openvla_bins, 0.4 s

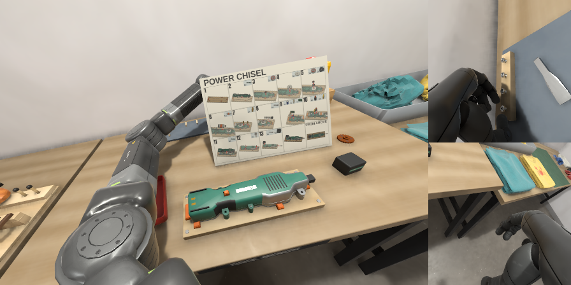R 426 190 53, 14 77 62, 72 -51 47, 68, tips 15 5 124, 24 88 125, 6 88 125, -10 40 66, -21 39 59. L 45 -154 770, -8 58 81, -76 48 -43, 9, tips 17 -30 107, 18 -64 107, 6 -43 74, -10 -40 66, -21 -39 60. Base. Head 49 31. Camera 393, -14 -77 -62

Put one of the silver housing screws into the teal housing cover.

128 128 128 128 128 128 182 128 128 128 128 128 128 128 128 128 128 128 128 128 128 128 129 130 131 128 128 128 23 128 128 128 128 128 128 128 128 128 128 128 128 128 128 128 128 128 128 128 128
